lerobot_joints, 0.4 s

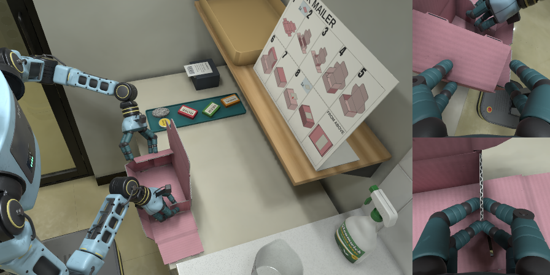R joints 11 22 -52 107 -12 -78 153, 459 -95 826, 61 -9 -79, -13 -99 2, 0, tips 19 -6 128, 19 6 129, -19 6 128, -19 -4 128. L joints 13 49 -34 107 94 -61 42, 403 110 901, 3 -78 -62, -93 -24 26, 76, tips 19 46 131, 19 -46 131, -19 -45 131, -19 45 131. Torso joints 761. Base. Camera 340 -638 1906, 24 58 -78, 95 -31 6
{"right_j1.pos": 11.2, "right_j2.pos": 21.9, "right_j3.pos": -52.2, "right_j4.pos": 106.7, "right_j5.pos": -11.9, "right_j6.pos": -78.4, "right_j7.pos": 153.2, "right_grip.pos": 0, "right_thumb_x.pos": 19.3, "right_thumb_y.pos": -6.5, "right_thumb_z.pos": 128.5, "right_index_x.pos": 18.6, "right_index_y.pos": 6.4, "right_index_z.pos": 129.0, "right_middle_x.pos": -18.6, "right_middle_y.pos": 5.6, "right_middle_z.pos": 128.0, "right_ring_x.pos": -18.6, "right_ring_y.pos": -4.1, "right_ring_z.pos": 127.7, "left_j1.pos": 12.7, "left_j2.pos": 49.5, "left_j3.pos": -33.7, "left_j4.pos": 106.6, "left_j5.pos": 93.8, "left_j6.pos": -60.9, "left_j7.pos": 42.3, "left_grip.pos": 68, "left_thumb_x.pos": 18.7, "left_thumb_y.pos": 46.0, "left_thumb_z.pos": 131.3, "left_index_x.pos": 18.6, "left_index_y.pos": -46.3, "left_index_z.pos": 130.6, "left_middle_x.pos": -18.6, "left_middle_y.pos": -45.2, "left_middle_z.pos": 131.1, "left_ring_x.pos": -18.6, "left_ring_y.pos": 44.6, "left_ring_z.pos": 131.2, "t1.pos": 761.4, "forward.pos": 0.0, "left.pos": 0.0, "turn_left.pos": 0.0}

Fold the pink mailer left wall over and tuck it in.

{"right_j1.pos": 10.8, "right_j2.pos": 21.8, "right_j3.pos": -52.6, "right_j4.pos": 105.3, "right_j5.pos": -12.4, "right_j6.pos": -77.0, "right_j7.pos": 154.0, "right_grip.pos": 0, "right_thumb_x.pos": 18.9, "right_thumb_y.pos": 9.1, "right_thumb_z.pos": 119.9, "right_index_x.pos": 18.6, "right_index_y.pos": -19.8, "right_index_z.pos": 111.7, "right_middle_x.pos": -18.6, "right_middle_y.pos": -20.1, "right_middle_z.pos": 111.5, "right_ring_x.pos": -18.6, "right_ring_y.pos": 20.0, "right_ring_z.pos": 111.9, "left_j1.pos": -3.4, "left_j2.pos": 56.6, "left_j3.pos": -33.5, "left_j4.pos": 123.8, "left_j5.pos": 69.8, "left_j6.pos": -38.6, "left_j7.pos": 47.8, "left_grip.pos": 62, "left_thumb_x.pos": 18.7, "left_thumb_y.pos": 47.6, "left_thumb_z.pos": 131.3, "left_index_x.pos": 18.6, "left_index_y.pos": -49.4, "left_index_z.pos": 130.7, "left_middle_x.pos": -18.6, "left_middle_y.pos": -48.1, "left_middle_z.pos": 131.2, "left_ring_x.pos": -18.6, "left_ring_y.pos": 47.3, "left_ring_z.pos": 131.0, "t1.pos": 760.2, "forward.pos": 0.0, "left.pos": 0.0, "turn_left.pos": 0.0}
